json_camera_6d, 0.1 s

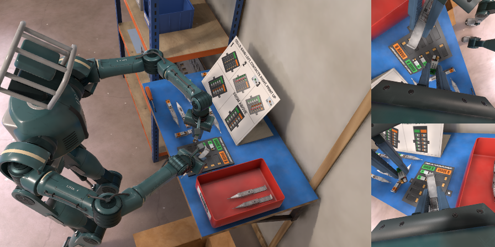R 61 139 1520, 43 -5 90, 78 52 -34, 20. L 48 47 1551, -6 62 78, -93 -31 18, 15. Base. Camera 1378, 6 -62 -79
{"right": {"position": [0.061, 0.139, 1.520], "rotation": [0.454, -0.853, -0.259, 0.782, 0.520, -0.344], "gripper": 0.020}, "left": {"position": [0.048, 0.047, 1.551], "rotation": [-0.354, 0.721, -0.596, -0.933, -0.313, 0.175], "gripper": 0.015}, "base": [0.000, 0.000, 0.000]}

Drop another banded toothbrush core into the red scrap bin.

{"right": {"position": [0.088, 0.149, 1.512], "rotation": [0.511, -0.809, -0.290, 0.701, 0.587, -0.405], "gripper": 0.000}, "left": {"position": [0.049, 0.051, 1.561], "rotation": [-0.223, 0.756, -0.615, -0.973, -0.212, 0.093], "gripper": 0.000}, "base": [0.000, 0.000, 0.000]}
